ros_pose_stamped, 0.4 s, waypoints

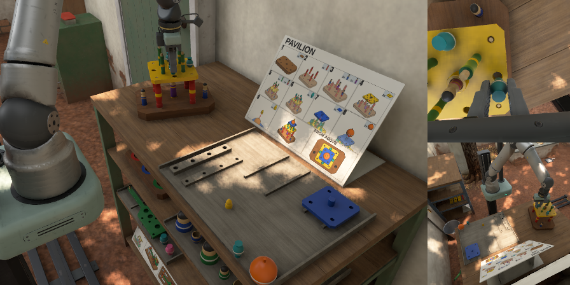R 507 242 1036, -1 0 -100, -36 -93 0, 23. Base. Camera -2 -743 1533, 46 67 -59, 83 -56 0
pose: {position: {x: 0.5065, y: 0.2417, z: 1.0362}, orientation: {x: -0.983, y: 0.183, z: 0.003, w: 0.000}}
gripper: {position: 0.0229}
base: {forward: 0.0000, left: 0.0000, turn_left: 0.000}

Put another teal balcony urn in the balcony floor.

pose: {position: {x: 0.5076, y: 0.2420, z: 1.0319}, orientation: {x: -0.983, y: 0.183, z: 0.003, w: 0.000}}
gripper: {position: 0.0191}
base: {forward: 0.0000, left: -0.0002, turn_left: 0.000}
